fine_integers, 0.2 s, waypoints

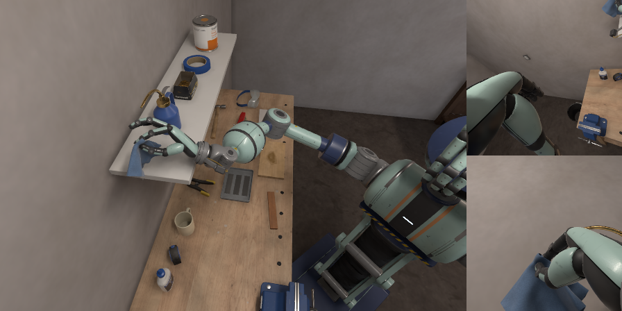R 714 -506 661, 98 -20 -3, -10 -61 78, 17, tips 26 54 117, 21 66 127, 4 106 125, -13 107 121. L 313 -32 790, 0 0 -100, -100 0 0, 96, tips 15 12 123, 21 -106 124, 4 -106 125, -13 -107 122. Camera 784 -28 1144, -38 -52 -76, -81 59 0
71393,-50595,66129,17313,6322,15282,1673,2628,5431,11729,2107,6559,12698,381,10649,12544,-1253,10695,12126,31336,-3193,78975,22219,-22189,-36,9600,1503,1200,12308,2111,-10565,12424,399,-10618,12530,-1256,-10690,12154

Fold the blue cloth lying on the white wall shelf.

71429,-50718,64559,17012,6395,15273,220,2669,6213,11272,2150,5853,12565,402,10597,12519,-1256,10643,12207,31277,-3218,78973,22220,-22195,-19,9600,1503,1200,12308,2111,-10565,12424,399,-10618,12530,-1256,-10690,12154
